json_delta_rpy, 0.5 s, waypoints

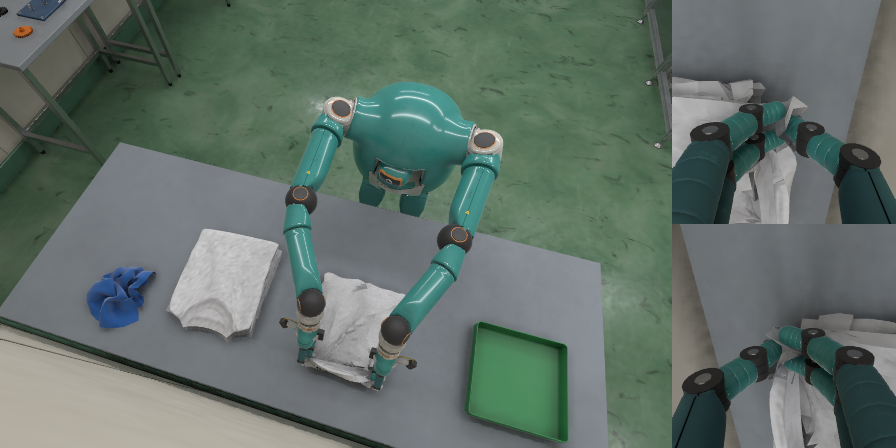R 774 -125 60, 41 1 -91, -91 -1 -41, 0, tips 0 -10 146, 12 4 147, -12 6 147. L 781 94 61, 42 0 -91, 91 0 42, 0, tips 0 7 146, 12 -7 148, -12 -5 147. Base. Camera 925 5 1218, -45 -13 -88, -29 96 1

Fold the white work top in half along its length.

{"right": {"position": {"x": 7.5, "y": -1.5, "z": 5.1}, "rotation": {"roll": -0.3, "pitch": -4.6, "yaw": -0.4}, "grip": 0.26, "thumb": {"thumb_x": 0.0, "thumb_y": -15.8, "thumb_z": -0.1}, "index": {"index_x": 0.0, "index_y": 19.5, "index_z": -0.3}, "middle": {"middle_x": 0.0, "middle_y": 18.6, "middle_z": -0.3}}, "left": {"position": {"x": 7.0, "y": 2.2, "z": 5.3}, "rotation": {"roll": 0.3, "pitch": -4.3, "yaw": 0.1}, "grip": 0.25, "thumb": {"thumb_x": 0.0, "thumb_y": 17.8, "thumb_z": -0.6}, "index": {"index_x": 0.0, "index_y": -17.2, "index_z": -1.2}, "middle": {"middle_x": 0.0, "middle_y": -18.8, "middle_z": -0.3}}, "base": {"forward": -0.1, "left": 0.0, "turn_left": 0.0}}
